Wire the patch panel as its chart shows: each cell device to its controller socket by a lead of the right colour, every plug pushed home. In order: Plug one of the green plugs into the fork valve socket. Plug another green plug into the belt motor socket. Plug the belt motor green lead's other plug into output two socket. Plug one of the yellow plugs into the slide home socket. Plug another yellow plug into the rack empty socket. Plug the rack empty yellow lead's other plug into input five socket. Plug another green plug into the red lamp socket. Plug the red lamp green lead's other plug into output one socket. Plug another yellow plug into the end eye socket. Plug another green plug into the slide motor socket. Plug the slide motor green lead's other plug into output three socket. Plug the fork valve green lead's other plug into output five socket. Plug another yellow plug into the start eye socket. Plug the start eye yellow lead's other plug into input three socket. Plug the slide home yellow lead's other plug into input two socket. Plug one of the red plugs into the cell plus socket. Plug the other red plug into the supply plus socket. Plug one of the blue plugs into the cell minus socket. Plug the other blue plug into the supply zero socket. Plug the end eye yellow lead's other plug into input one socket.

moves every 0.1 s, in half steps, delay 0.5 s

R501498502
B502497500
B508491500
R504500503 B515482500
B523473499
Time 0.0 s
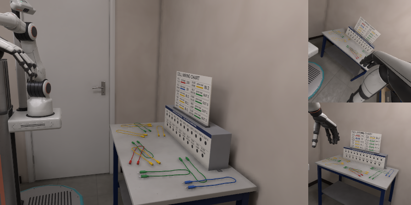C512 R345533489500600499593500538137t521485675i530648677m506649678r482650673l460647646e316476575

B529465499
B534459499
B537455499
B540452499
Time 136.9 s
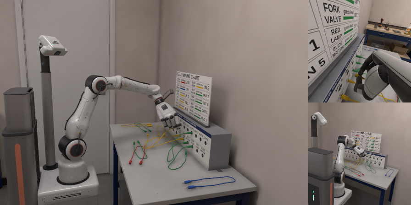C512 R542616589541590511525501403000t525553655i526578657m509564588r485561579l469559572e424545548

R509498500
R507498501
R505498502
R504498500
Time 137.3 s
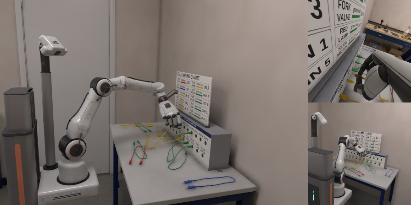C512 R542615590531595509525501403000t525553655i526578657m509564588r485561579l469559572e429548551

R504498500
R506498499
R507498501
R505498502
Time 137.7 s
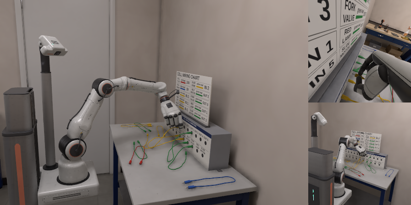C512 R545615590530595509525501403000t526553655i526578657m509564588r485561579l469559572e431549552

Rt503512494i502490495
R502498499t503514493i502488494
Rt503516491i502486492
Rt504518490i503484491
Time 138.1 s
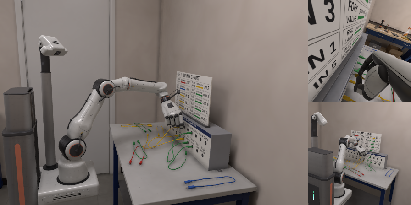C512 R546615591530595509525501403000t525553655i526578657m509564588r485561579l469559572e432550553

Rt504521488i504481488
R504498500500504500500i504481489
R510498502500506500500
R513498502500506500500
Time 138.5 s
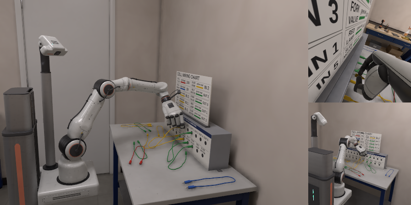C512 R547615591530595509525501403000t525553654i526578657m509564588r485561579l469559572e432550553

R512498501
R512498501499502498500
R514498501
R515498503
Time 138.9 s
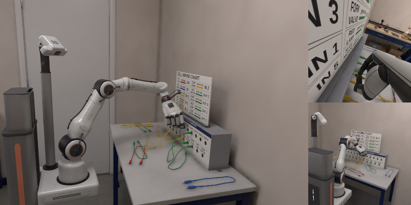C512 R547615591531595508523501403000t525553654i526578657m509564588r485561579l469559572e434551554

R515498503500500500500t504520489i504480487
hold
R508498502
hold
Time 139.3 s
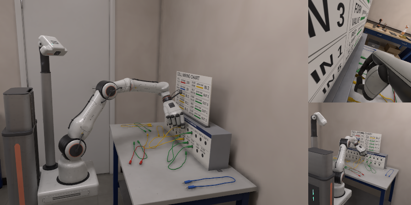C512 R548615592531595507521501402000t524553654i526578657m509564588r485561579l469559572e435552556

hold
R504498500t502510495i501489494
Rt501500500i500499500l500500501
R502498499t500499500i500501500l500500501
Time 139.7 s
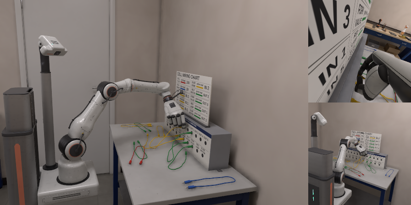C512 R550615592531595507520501402000t523554654i527578657m509564588r485561579l469559572e436553556

R497498499t501498500i501502500l501500500
R491500496500498500500t500498500i500502500l501500500
R483500493501496497500t500497500i500502500
R476498490501496497500t501494500i499508499m500498506r500498505l501497503
R475496491501494497500i498506499m500497510l501499503
R479498491501494497500t501498500m500499512r501497510l501498508
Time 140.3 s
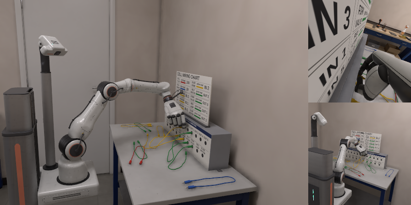C512 R550615592531595507520501402000t522552654i527580658m509564588r485561579l468559572e436553556

R485498492m500500509r500499506l501499505
R490500494500498500500m500500503r500500505l502497505
R494500497i500499500m500500503r500500503l501498504
Rm500500503r500500503l500500502
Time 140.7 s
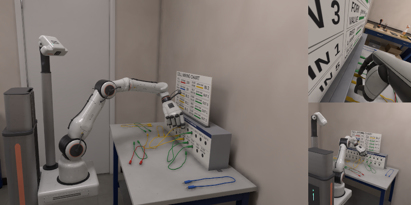C512 R546615591532594508523500403005t523548654i526586657m509562592r485560582l469558574e431549553

Rr500500503l500500502
Rr500499502l501501502
hold
R498494496t501498501i500501500r500499501
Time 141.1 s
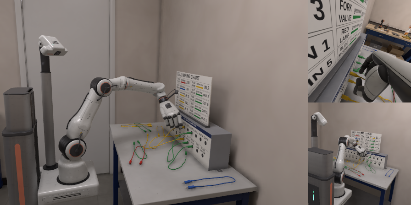C512 R544616590533594509526500403007t524547654i525588657m509561602r486558590l470555581e428547551

R493484495
R489472492
R484456479502498499500
R482448462500496500500
R487450434499490503500
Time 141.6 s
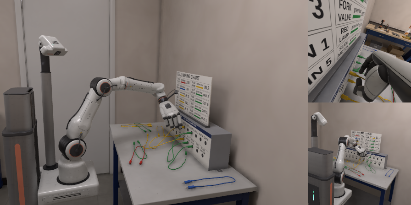C512 R543616590533594509526500403006t524547654i525587657m509561605r486557593l470555584e428547551

R493462411499486503500
R497476397499482503500
R498486394499480503500
R500494394497480504500
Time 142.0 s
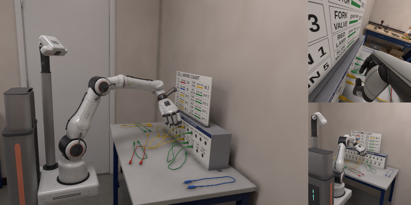C512 R541609587534594510527501404009t525545655i525588657m509561605r486557594l470556584e423544546

R499502396496480502500
R498518399496478502500
R497536406496478502500
R501558418496478502500
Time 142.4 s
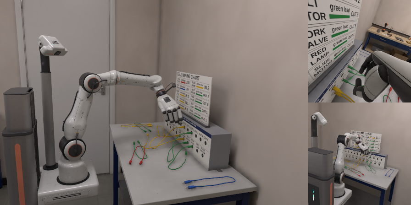C512 R540602568530594513539501408009t525545655i525588657m509561605r486557594l470556584e412539534

R500574432496480502500
R500584441496480502500
R501588452498482501500
R503584464497486499500
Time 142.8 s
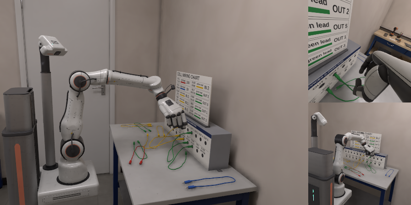C512 R539604545525595517554501416009t525545655i525588657m509561605r486557594l470556584e403537527

R505574475497490499500
R505550488
R504530498499498498500
R503516501
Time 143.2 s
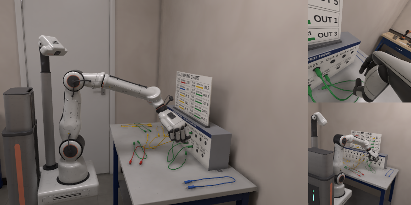C512 R540619532520596519566501425009t525545655i525588657m509561605r486557594l470556584e401537526

R501508502
hold
R500500500
hold
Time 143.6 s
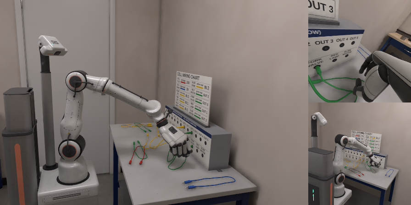C512 R541635527518596520572500431009t525545655i525588657m509561605r486557594l470556584e406537526

hold
R506506506
R515516515498500501500
R523528522
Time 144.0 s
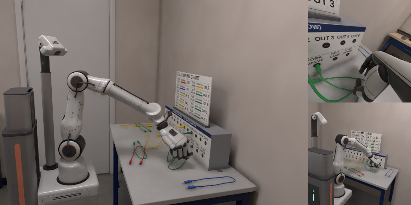C512 R541637527519596519572500431009t525545655i525588657m509561605r486557594l470556584e407537526

R528536526
R520536521
R511530512
R502522504
R500516500
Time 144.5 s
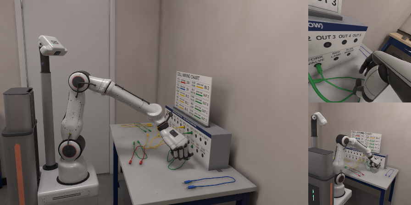C512 R544639529518597519572500431009t525545655i525588657m509561605r486557594l470556584e412538527

R500508500
hold
Rt499500500
hold
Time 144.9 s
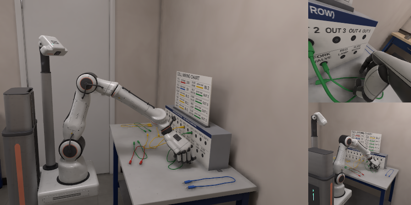C512 R548646533518597518572500431009t525545655i525588657m509561605r486557594l470556584e417539528

Rt499503500i500498500
Rt499504501i500496501
Rt500504501
Rt500503501i501496501
Rt500503500i501495500
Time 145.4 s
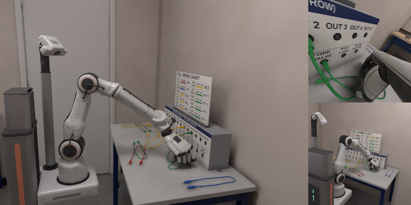C512 R548648533518597519572500431008t525545654i525588656m509561605r486557594l470556584e418540528

Ri500495500
Rt499503500i500495500
Ri500495500
Rt499503501
Rt499503501i500496500
